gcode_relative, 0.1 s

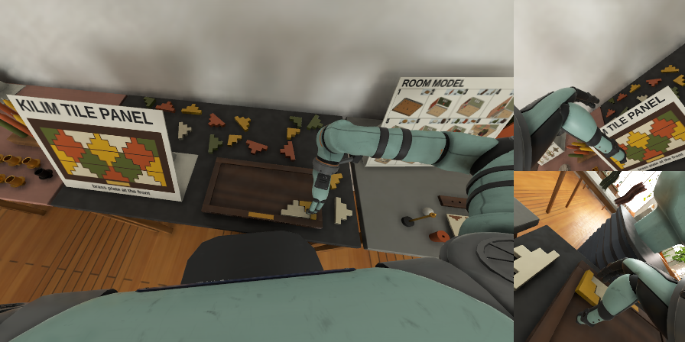R 272 -198 63, 1 0 -100, -93 37 -1, 67, tips 13 -1 104, 18 79 105, 3 79 105. L 400 367 459, 0 0 -100, -100 0 0, 81, tips 13 10 103, 18 -89 104, 3 -90 105. Base. Head -5 56. Camera 115 -5 570, 47 -5 -88, -8 -100 1

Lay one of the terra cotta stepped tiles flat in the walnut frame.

T1 G91 G1 X22.4 Y3.7 Z-0.7 A-0.1 B0.2 C-7.6 S65.8
